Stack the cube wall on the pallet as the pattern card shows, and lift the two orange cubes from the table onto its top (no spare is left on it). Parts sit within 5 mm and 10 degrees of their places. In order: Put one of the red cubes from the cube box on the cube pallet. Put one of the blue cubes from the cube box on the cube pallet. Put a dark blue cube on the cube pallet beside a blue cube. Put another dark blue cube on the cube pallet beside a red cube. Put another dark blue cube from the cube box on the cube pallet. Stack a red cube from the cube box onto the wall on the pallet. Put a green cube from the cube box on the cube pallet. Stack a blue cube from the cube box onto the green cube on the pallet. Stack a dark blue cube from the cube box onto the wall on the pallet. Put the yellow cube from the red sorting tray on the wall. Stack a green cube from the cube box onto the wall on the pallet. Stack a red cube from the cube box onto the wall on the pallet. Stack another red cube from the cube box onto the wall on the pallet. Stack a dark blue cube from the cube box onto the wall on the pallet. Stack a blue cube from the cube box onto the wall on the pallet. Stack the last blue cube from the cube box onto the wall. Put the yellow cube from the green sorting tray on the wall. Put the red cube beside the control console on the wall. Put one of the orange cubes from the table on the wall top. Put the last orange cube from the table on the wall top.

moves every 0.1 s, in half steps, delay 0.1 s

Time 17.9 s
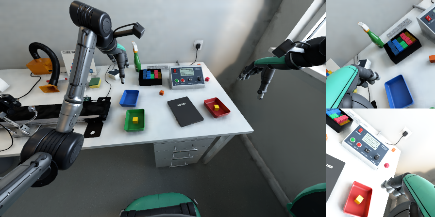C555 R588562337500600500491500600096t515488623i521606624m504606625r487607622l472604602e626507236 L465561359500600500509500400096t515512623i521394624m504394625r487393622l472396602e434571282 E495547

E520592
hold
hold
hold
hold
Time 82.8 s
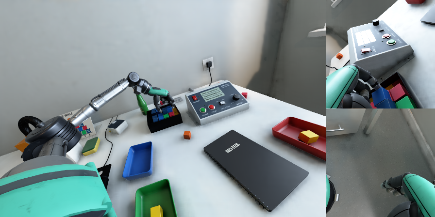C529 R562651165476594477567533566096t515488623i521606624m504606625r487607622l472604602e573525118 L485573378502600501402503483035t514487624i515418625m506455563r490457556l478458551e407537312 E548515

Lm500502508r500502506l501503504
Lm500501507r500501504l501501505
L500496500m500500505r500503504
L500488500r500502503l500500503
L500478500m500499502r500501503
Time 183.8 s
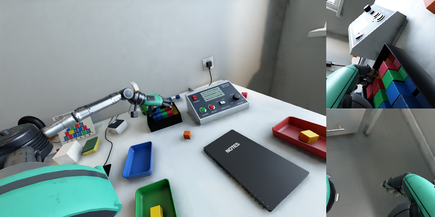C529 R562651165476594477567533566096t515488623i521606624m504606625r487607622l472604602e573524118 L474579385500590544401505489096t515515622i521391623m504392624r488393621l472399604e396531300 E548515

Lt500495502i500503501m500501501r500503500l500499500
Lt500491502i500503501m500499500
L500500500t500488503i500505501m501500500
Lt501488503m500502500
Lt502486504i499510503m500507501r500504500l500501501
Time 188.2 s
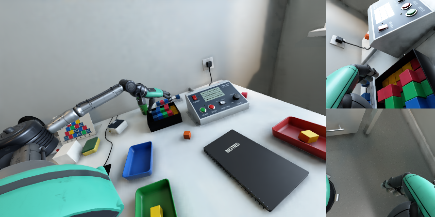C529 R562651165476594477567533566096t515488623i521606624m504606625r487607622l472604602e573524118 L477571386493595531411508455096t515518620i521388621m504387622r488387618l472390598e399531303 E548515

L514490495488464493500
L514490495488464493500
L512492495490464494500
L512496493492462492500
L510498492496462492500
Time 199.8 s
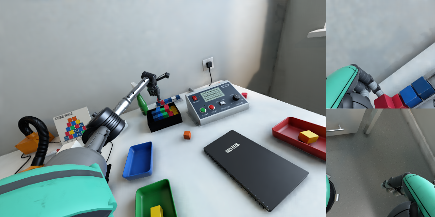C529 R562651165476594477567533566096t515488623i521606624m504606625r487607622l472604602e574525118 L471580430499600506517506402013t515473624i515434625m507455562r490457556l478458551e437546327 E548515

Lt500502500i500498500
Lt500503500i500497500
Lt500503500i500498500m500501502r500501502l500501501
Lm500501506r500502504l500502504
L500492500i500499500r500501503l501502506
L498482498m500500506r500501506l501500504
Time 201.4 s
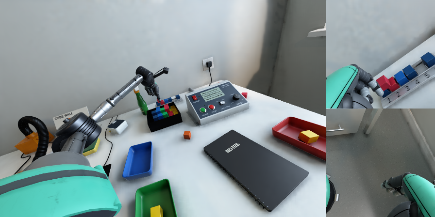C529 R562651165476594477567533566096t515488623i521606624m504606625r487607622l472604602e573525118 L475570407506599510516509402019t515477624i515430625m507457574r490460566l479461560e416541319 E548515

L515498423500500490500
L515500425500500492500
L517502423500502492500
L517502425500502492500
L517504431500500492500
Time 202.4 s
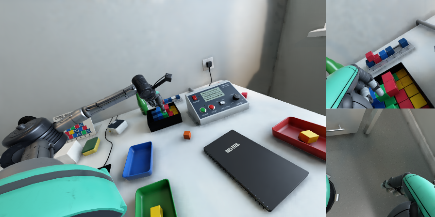C529 R562651165476594477567533566096t515488623i521606624m504606625r487607622l472604602e573525118 L481572377516598511516509402019t515477624i515430625m507457574r490460566l479461560e401532306 E548515

hold
hold
L500500500
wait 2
L498504500
L498512502
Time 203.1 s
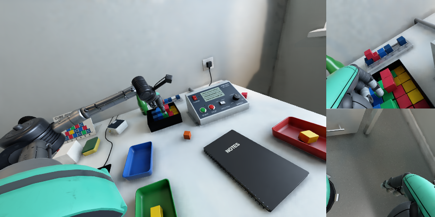C529 R562651165476594477567533566096t515488623i521606624m504606625r487607622l472604602e573525118 L481573376516598511516508402019t515477624i515430625m507457574r490460566l479461560e401532306 E548515

L498518502500498502500
L500520502
L500520500
L500520500
L500516502
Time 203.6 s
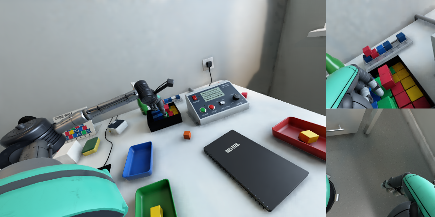C529 R562651165476594477567533566096t515488623i521606624m504606625r487607622l472604602e573524118 L481578376515598511517509402019t515477624i515430625m507457574r490460566l479461560e401532306 E548515

L500512502
hold
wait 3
Lt500498500i500501500
Lt500496500i500503500
hold
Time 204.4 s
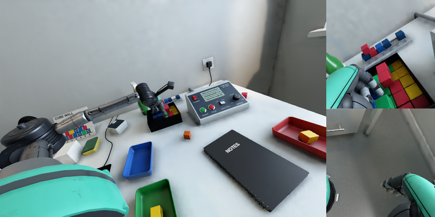C529 R562651165476594477567533566096t515488623i521606624m504606625r487607622l472604602e573524118 L481579377515598511517508402018t515476624i515430625m507457574r490460566l479461560e401532306 E548515

Lt500496500i500503500
Lt500497500i500503500
Lt500497500i500503500
Lt499500500i500504500
Lt500497499i500503499
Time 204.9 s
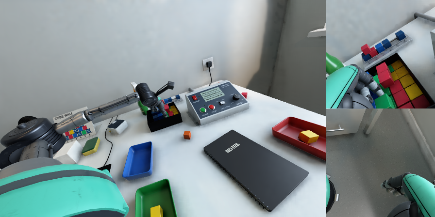C529 R562651165476594477567533566096t515488623i521606624m504606625r487607622l472604602e573525118 L481579377515598511517509402012t515472624i515433625m507457574r490460566l479461560e401532306 E548515

L500498500t500492498i501507498m500500497r500499498l500500498
L500492500t501487497i501510497r500500497l501500497
L502482502m500500497
L502472502i501511497m500500497r500500497l501499497
L504466504i502511497m500500497r500500497
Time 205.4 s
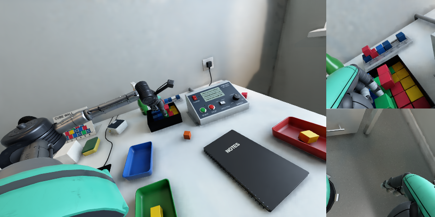C529 R562651165476594477567533566096t515488623i521606624m504606625r487607622l472604602e573525118 L481576377515598511517508402010t515471624i515435625m507457571r490460563l479461557e402532307 E548515

L507462518m500500497l500500498
L510466538m500500497r500500497l500500498
L517480563
L523494579m500500497r500499497l500499498
L526500585
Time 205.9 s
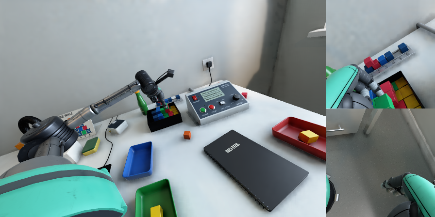C529 R562651165476594477567533566096t515488623i521606624m504606625r487607622l472604602e573525118 L485570388515598510517508402010t515471624i516435625m507456566r490460559l479460553e409538314 E548515

L526502583502498500500m500500497r500499498l500499498e560528545
L528498583
L528494585
L530498583502498500500m500499499r500499499l500499499
L528502581
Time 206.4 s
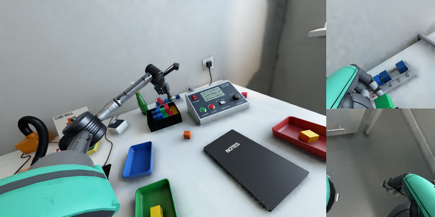C529 R562651165476594477567533566096t515488623i521606624m504606625r487607622l472604602e573524118 L492569408515598510518507402010t515471624i516435625m507456563r490459557l478459551e427544324 E548515

L524506579
L515508579r499499499
L505516572
L495520566
L493522560
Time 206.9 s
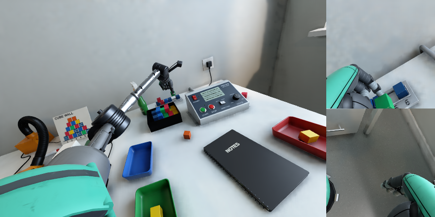C529 R561651165476594477567533566096t515488623i521606624m504606625r487607622l472604602e573524118 L496573427515598510518507402010t515471624i516435625m507456563r490458556l478458551e446545328 E548515

L494520554
L496520538
L499518522
L498516510
L498512504
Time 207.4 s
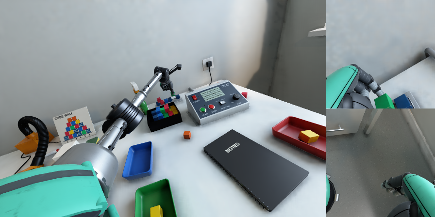C529 R561651165476594477567533566096t515488623i521606624m504606625r487607622l472604602e573524118 L496578435515598511518508402010t515471624i516435625m507456563r490458556l478458551e456543329 E548515

hold
hold
hold
L498502500498500498500
L498508498494500498500t502489497r500499500
L498512500
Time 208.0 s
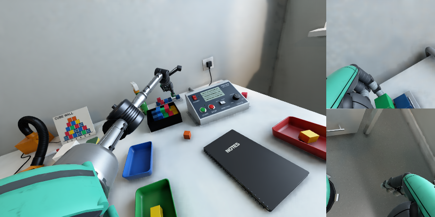C529 R562651165476594477567533566096t515488623i521606624m504606625r487607622l472604602e573524118 L496579435516598510518508402010t515471624i516435625m507456563r490458556l478458551e457544329 E548515

L500516500
L500516500
L500516500
L500514500
L500512500
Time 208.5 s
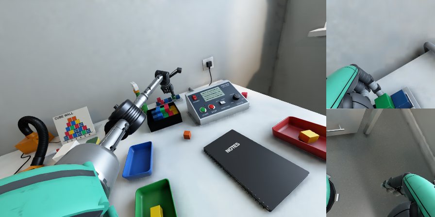C529 R561651165476594477567533566096t515488623i521606624m504606625r487607622l472604602e573524118 L496583435516598509518506402010t516471624i516435625m507456563r490457556l478458551e457545329 E548515

L500510500
L498508502
hold
hold
hold
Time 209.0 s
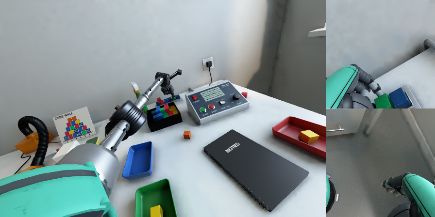C529 R562651165476594477567533566096t515488623i521606624m504606625r487607622l472604602e573524118 L496585435516598509518506402010t516471624i516435625m507456563r490457556l478458551e458545329 E548515

L498504498500502498500
L498504496498504498500
L498506498498504498500
L498506500
L498506500
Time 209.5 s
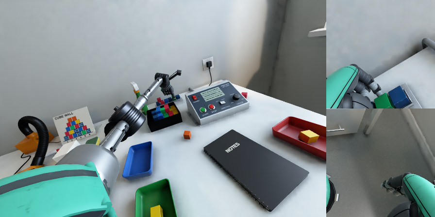C529 R561651165476594477567533566096t515488623i521606624m504606625r487607622l472604602e573524118 L496586435517598508516505401009t516470624i516437624m507456563r490457556l478458551e457546329 E548515

L498506498
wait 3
Lt500492498i501507498
Lt500497499i500502499
Lt500501500i500499500
Lt500502500i500499500
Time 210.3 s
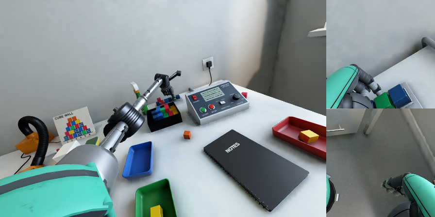C529 R561651165476594477567533566096t515488623i521606624m504606625r487607622l472604602e573524118 L495586434518598508516505401010t517470624i515435624m507456563r490457556l478458551e456547329 E548515

Lt500502500i500499500
Lt500502500i500498500
Lt500502500i500498500
hold
L500498500t499503500i500498500m500501505r500502503l500502504
L500490502t499503501i500498501m500501506r500503504l500501503
L500480502t499503501m499500506r500501505l501502506
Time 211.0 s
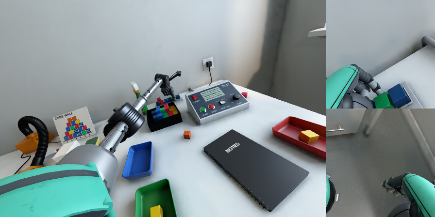C529 R562651165476594477567533566096t515488623i521606624m504606625r487607622l472604602e573524118 L495587434517598508516505401015t516474624i515432625m507456565r490458558l478459553e456547329 E548515

L500464498i500498501m499500506r500501503l501501504
L502452496m499500505l500500503
L504438492r500500502l500500502
L505434486m500500502r500500502
L495448472e454490498
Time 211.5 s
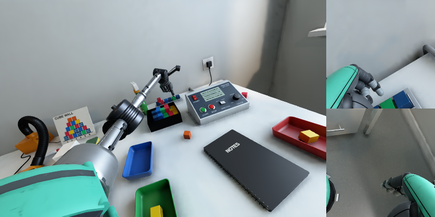C529 R562651164476594477567533566096t515488623i521606624m504606625r487607622l472604602e573524118 L496576433518598508516505401019t516477625i516429626m506457573r490459562l478460558e455543329 E548515

L482470455500500502500r500500502l501500501
L475490441500500502500r500500502
L473498433500500502500r500500502
L473502429500500502500l500500501
L473504429500500502500r500500501
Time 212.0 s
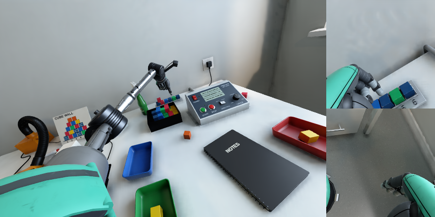C529 R562651165476594477567533566096t515488623i521606624m504606625r487607622l472604602e573524118 L491570421516598509517507402019t516477625i516429626m506457574r490460565l479461559e433545326 E548515

L471504429498500502500
L471502429498500502500
L469500427498500504500
L469498425
L469498429500500502500
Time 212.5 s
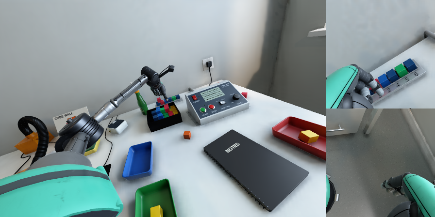C529 R562651165476594477567533566096t515488623i521606624m504606625r487607622l472604602e573524118 L483570403513599510517508402019t516477625i516429626m506457574r490460566l479461560e415541318 E548515

L469500431500498502500
L473500431
L475500431498500502500
L481504435498500502500
L487508439498500502500
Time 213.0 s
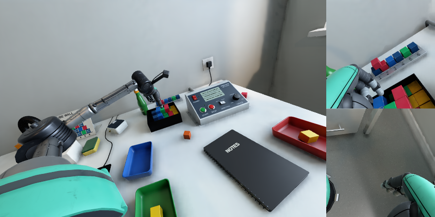C529 R562651165476594477567533566096t515488623i521606624m504606625r487607622l472604602e573524118 L475570386512599511517509402019t516477625i516429626m506457574r490460566l479461560e402533308 E548515

L496512450
L502512462
L503510474
L503506484
L500504492
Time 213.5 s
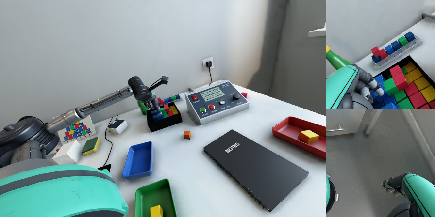C529 R561651165476594477567533566096t515488623i521606624m504606625r487607622l472604602e573524118 L474573376511599511518509402019t516477625i516429626m506457574r490460566l479461560e399530303 E548515

hold
hold
hold
L500504500
L498508502
L498514502500502500500
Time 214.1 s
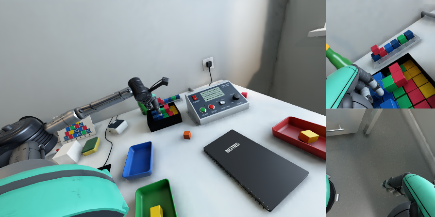C529 R562651165476594477567533566096t515488623i521606624m504606625r487607622l472604602e573524118 L475574376511599510517508402019t516477625i516429626m506457574r490460566l479461560e399530303 E548515

L496516502
L498520500e498506500
L498518500
L500514502
L500512502500500502500
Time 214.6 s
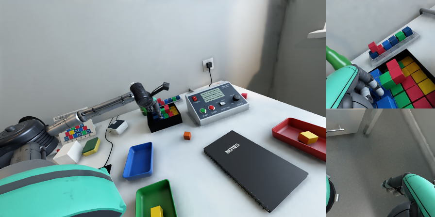C528 R562652165476594477567533566096t515488623i521606624m504606625r487607622l472604602e574526118 L475579377511599510516508402019t516477625i516429626m506457574r490460566l479461560e399531304 E548515

hold
L500500500
hold
hold
hold
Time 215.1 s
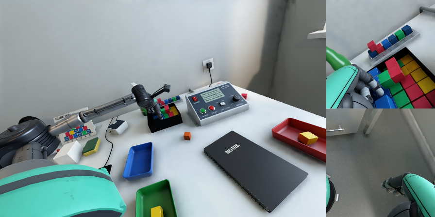C528 R562652165476594477567533566096t515488623i521606624m504606625r487607622l472604602e574526118 L475580377510599510516509402019t516477625i516429626m506457574r490460566l479461560e399531304 E548515

Lt499494500i499506500
hold
Lt500494500i500506500
Lt500495500i501507500
Lt501497499i501505499
Lt501492497i501510497m500500499r500500498l500500498
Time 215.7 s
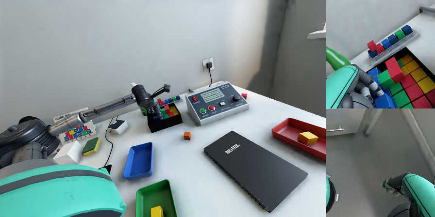C528 R562652165476594477567533566096t515488623i521606624m504606625r487607622l472604602e574526118 L474580377510599510516509402011t515472625i515434626m506457574r490460566l479461560e399531304 E548515

Lt501487496i502514495m500500497r500500497
Lt501486496l501500497
Lt501485496m500500497r500500497
Lm500500497r500500497l501499497
L502494500m500500497
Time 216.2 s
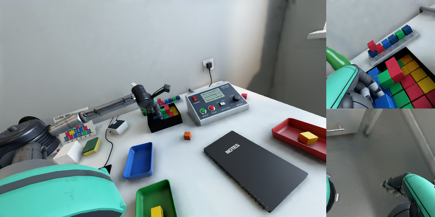C528 R562652165476594477567533566096t515488623i521606624m504606625r487607622l472604602e574526118 L474580377510599510516509402010t515472624i516436625m506457570r490460562l479461557e399531304 E548515

L502486500t501486496m500500497r500500497l500500498
L504476500m500500497l500500498
L504468500m500500497r500499497l500500498
L506462508
L507460522m500500497r500499498l500499498
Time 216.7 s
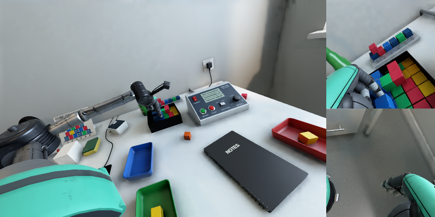C528 R562652165476594477567533566096t515488623i521606624m504606625r487607622l472604602e574526118 L475575377510599511516509402010t515471624i516436625m506456566r490459558l479460553e400532305 E548515

L514468545
L523484565
L531498577500498500500m500498499r500499499l500499499
L532504581
L532504581
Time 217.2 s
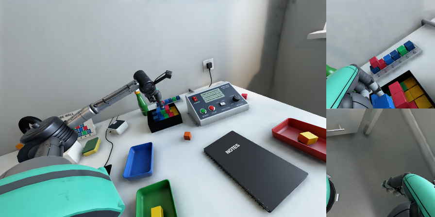C528 R562652165476594477567533566096t515488623i521606624m504606625r487607622l472604602e574526118 L480570388510599510517508402010t515471624i516436625m506456563r490459557l478459552e408537313 E548515

L530502583
L530500581502498500500
L531498577
L531498575
L529498577504498500500
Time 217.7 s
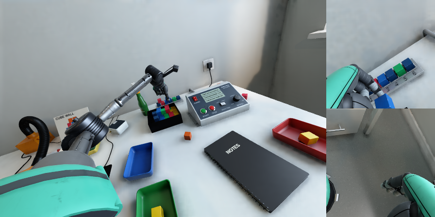C528 R562652165476594477567533566096t515488623i521606624m504606625r487607622l472604602e574526118 L489571408510599509518507402011t515471624i516436625m506455563r490458556l478458551e426544323 E548515

L523498577
L509498570
L497498564
L493498560
L494502554t502486497r499499499
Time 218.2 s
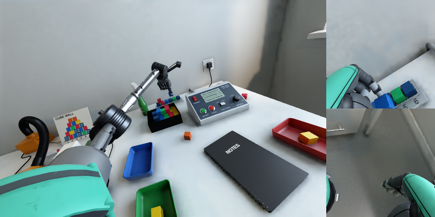C528 R562652165476594477567533566096t515488623i521606624m504606625r487607622l472604602e574526118 L493571427510599510518508402011t515471624i516436625m506455563r490458556l478458551e449544329 E548515

L494510542
L493518528
L495524514
L498528506
L500526502
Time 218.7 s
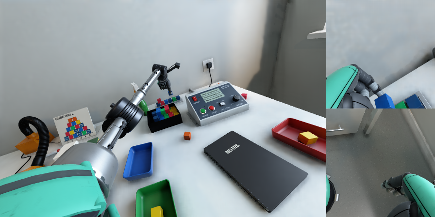C528 R562652165476594477567533566096t515488623i521606624m504606625r487607622l472604602e574526118 L493575435510599510518508402011t516471625i516436625m506455563r489457556l478458551e456543329 E548515

L500520502
L500514500
L500508498
hold
L500500500
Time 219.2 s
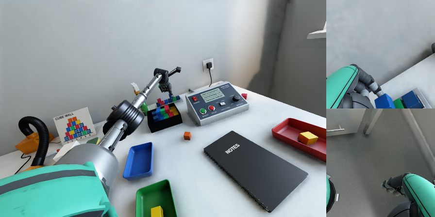C528 R562652165476594477567533566096t515488623i521606624m504606625r487607622l472604602e574526118 L493579435510599511519509402011t516471625i516436625m506455563r489457556l478458551e456545329 E548515

hold
hold
L500502496498502500500
L500504494496502502500
L500508494
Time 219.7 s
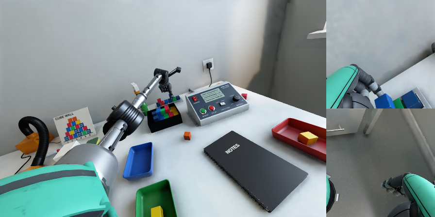C528 R562652165476594477567533566096t515488623i521606624m504606625r487607622l472604602e574526118 L493579435510599510518508402011t516471625i516436625m506455563r489457556l478458551e456545329 E548515

L500508496
L498508498
L498504500
hold
hold
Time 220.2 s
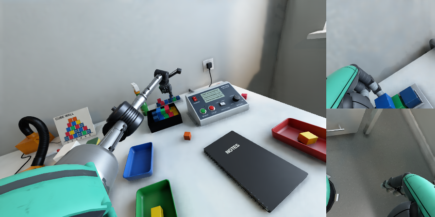C528 R562652165476594477567533566096t515488623i521606624m504606625r487607622l472604602e574526119 L493581434509599509518507402011t516471625i516435625m506455563r489457556l478458551e455545329 E548515

Lt501493498i501507498
Lt501500500i500501500
Lt500501500i500499500
Lt500502500i500499500
Lt500502500i500498500
Lt500503500i500498500
Lt499505500i500495500m500501504r500501504l501502502
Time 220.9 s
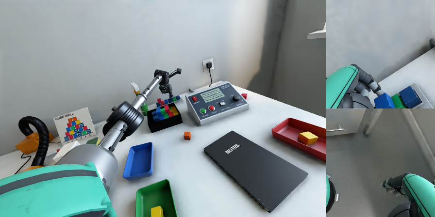C528 R562652165476594477567533566096t515488623i521606624m504606625r487607622l472604602e574526118 L493581434509599509518507402015t516474625i515433626m506455563r489457556l478458551e455545329 E548515

Lt499504500i500497500m500502507l500501503
Lt499502500m500502507r500502507l501502506
Lm500501507l500500504
L500494500m500500505r500500504
L500486500m500500502r500500502l500500502
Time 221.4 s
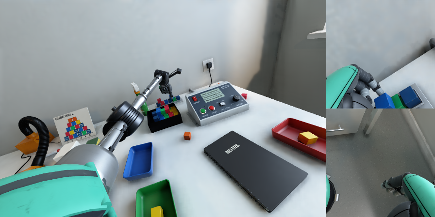C528 R562652165476594477567533566096t515488623i521606624m504606625r487607622l472604602e574526118 L493581434509599509518507402019t515477625i515429626m506457571r490459563l478460556e455545329 E548515

L500472498m500500502r500500502
L502458496
L497454484r500500502l500500501
L489462466
L476478447498500502500
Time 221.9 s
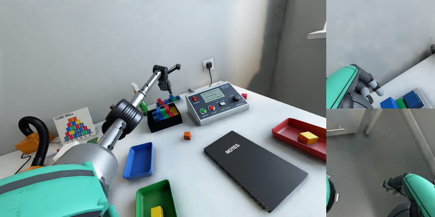C528 R562652165476594477567533566096t515488623i521606624m504606625r487607622l472604602e574526118 L492573432509599509518507402019t515477625i516429626m506457574r490459565l478460558e451544329 E548515

L471492435498500502500l501501501e403510484
L467500428498500504500r500501500
L467504423
L467498423498500502500
L467500421498498502500
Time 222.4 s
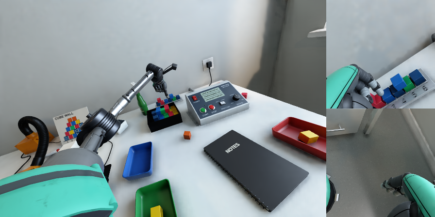C529 R562651165476594477567533566096t515488623i521606624m504606625r487607622l472604602e574525118 L484570415507599510518508402019t515477625i516429626m506457574r490460566l479461559e427544324 E548515

L465500424498498504500
L467500428
L467498432498500502500
L469496433498500502500
L469496429498500504500
